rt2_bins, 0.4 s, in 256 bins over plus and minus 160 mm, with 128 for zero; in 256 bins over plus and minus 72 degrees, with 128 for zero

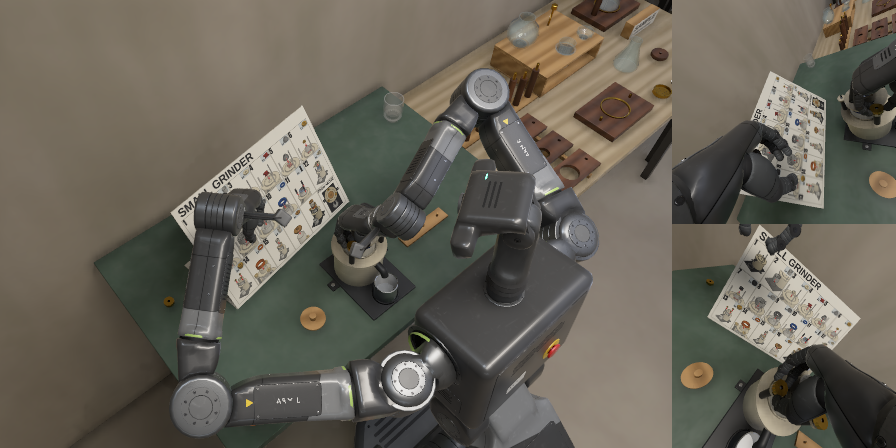R 361 47 982, 0 0 -100, 100 9 0, 17, tips 15 31 124, 26 63 125, 5 62 125, -10 43 56, -22 42 51. L 469 223 1092, 0 0 -100, -70 71 0, 26, tips 16 -27 124, 24 -67 126, 6 -68 125, -10 -40 66, -22 -39 60. Base. Camera -160 529 2078, 44 -37 -82, -65 -76 -1

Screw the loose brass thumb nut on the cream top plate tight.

0 128 128 128 128 128 175 181 128 123 128 128 133 128 128 134 128 128 127 129 128 127 129 128 128 128 128 128 128 186 128 128 128 128 128 128 128 128 128 128 128 128 128 128 128 128 128 128
